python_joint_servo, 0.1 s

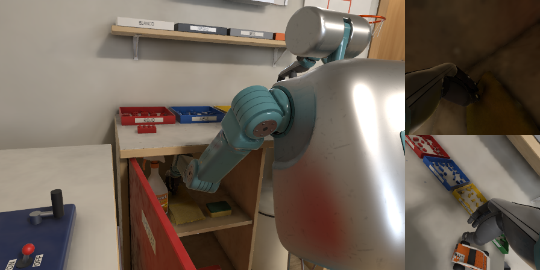R joints 121 29 -52 123 75 -115 72, 530 -100 898, 0 0 -100, 98 17 0, 24, tips 15 27 125, 21 66 125, 4 66 125. L joints 60 10 -13 54 1 -50 25, 747 289 424, 0 1 -100, -97 -26 0, 3, tips 14 -37 124, 22 -54 126, 4 -56 125. Torso joints 15. Camera -318 554 1013, 90 -34 -27, -34 -94 5
right.servo_j([2.106, 0.505, -0.907, 2.148, 1.315, -2.014, 1.265])
right.gripper.move(0.024)
right.move_thumb(0.015, 0.027, 0.125)
right.move_index(0.021, 0.066, 0.125)
right.move_middle(0.004, 0.066, 0.125)
left.servo_j([1.051, 0.183, -0.235, 0.936, 0.011, -0.878, 0.445])
left.gripper.move(0.003)
left.move_thumb(0.014, -0.037, 0.124)
left.move_index(0.022, -0.054, 0.126)
left.move_middle(0.004, -0.056, 0.125)
torso.move(0.015)

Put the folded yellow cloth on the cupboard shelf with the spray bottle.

right.move_thumb(0.015, 0.028, 0.124)
right.move_index(0.021, 0.066, 0.126)
right.move_middle(0.004, 0.067, 0.125)
left.servo_j([1.051, 0.183, -0.235, 0.934, 0.012, -0.877, 0.445])
left.gripper.move(0.034)
left.move_thumb(0.016, -0.021, 0.124)
left.move_index(0.021, -0.073, 0.126)
left.move_middle(0.005, -0.072, 0.125)
